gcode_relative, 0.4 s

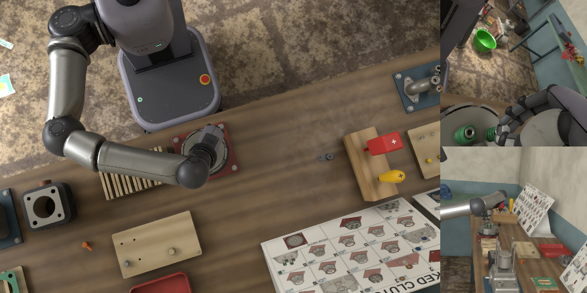R 417 73 119, 1 -1 -100, -74 68 -1, 7, tips 12 29 104, 20 47 105, 5 49 106, -8 36 49. Base. Camera 548 61 1122, -11 3 -99, 31 95 0

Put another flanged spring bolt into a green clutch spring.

G91 G1 X0.3 Y0.2 Z-0.6 A-0.1 B-0.2 C-47.0 S0.0
